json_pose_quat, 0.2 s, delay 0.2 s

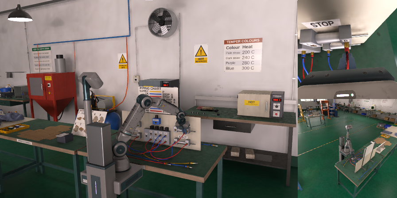R 611 -291 998, 50 0 -86, 0 -100 -1, 7. Base. Camera -1317 -1062 1625, 85 50 -16, 50 -87 -3
{"arm": {"position": [0.611, -0.291, 0.998], "rotation": [0.002, -0.965, 0.003, -0.261], "gripper": 0.007}, "base": [0.000, 0.000, 0.000]}

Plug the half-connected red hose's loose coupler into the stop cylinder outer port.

{"arm": {"position": [0.608, -0.291, 0.998], "rotation": [0.002, -0.966, 0.002, -0.260]}}
